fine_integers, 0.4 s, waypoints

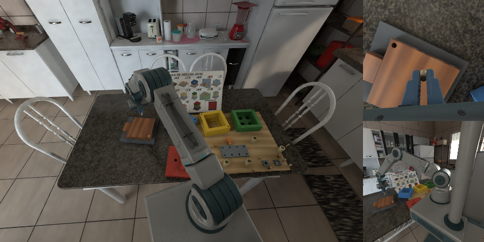R 709 163 129, 13 1 -99, 11 -99 1, 8. Base. Camera -4 126 838, 60 -21 -77, -32 -95 0
70873,16341,12903,-31298,-1735,-2058,848,0,0,0

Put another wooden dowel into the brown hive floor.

74404,22366,10295,-31245,-1869,-2107,0,0,-1,-2
